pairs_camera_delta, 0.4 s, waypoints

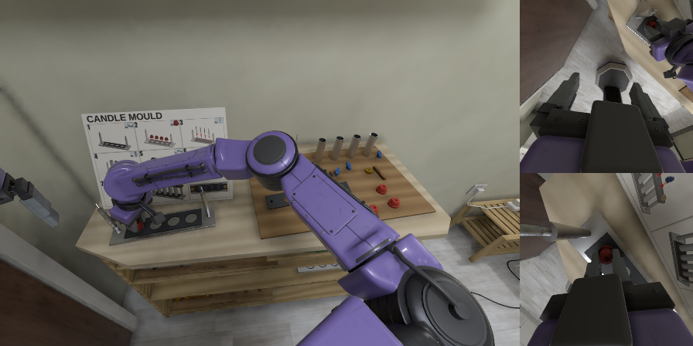R -361 145 633, -31 62 72, 30 -65 69, 23. L -412 98 362, 0 73 69, 83 -38 41, 94. Base. Head -34 43. Camera 1426, 0 -73 -69

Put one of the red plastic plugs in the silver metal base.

R: position x=+2 y=+3 z=+3 rotation rx=-1.6 ry=+4.1 rz=-4.4 grip=-23 | base forward=+0 left=+0 turn_left=+0.0
